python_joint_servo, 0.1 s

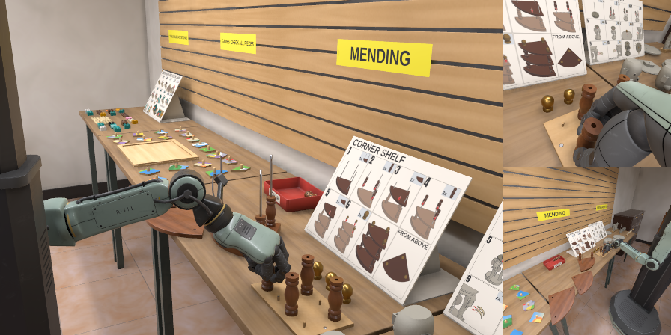R joints 92 -2 106 -6 -61 46, 79 -527 55, 32 -25 -91, -62 -78 0, 16, tips 20 39 148, 30 74 149, 7 76 149, -13 49 73. Torso joints 668. Base. Camera -854 -305 576, 94 -19 -29, -20 -98 0
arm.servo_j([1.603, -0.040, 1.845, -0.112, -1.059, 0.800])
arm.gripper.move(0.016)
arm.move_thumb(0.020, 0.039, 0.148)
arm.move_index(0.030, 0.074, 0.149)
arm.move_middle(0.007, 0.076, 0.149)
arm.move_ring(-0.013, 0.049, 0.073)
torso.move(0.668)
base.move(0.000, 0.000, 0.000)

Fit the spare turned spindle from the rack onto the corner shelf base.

arm.servo_j([1.603, -0.039, 1.847, -0.112, -1.062, 0.799])
arm.gripper.move(0.002)
arm.move_thumb(0.020, 0.052, 0.144)
arm.move_index(0.029, 0.068, 0.147)
arm.move_middle(0.008, 0.066, 0.145)
arm.move_ring(-0.013, 0.050, 0.070)
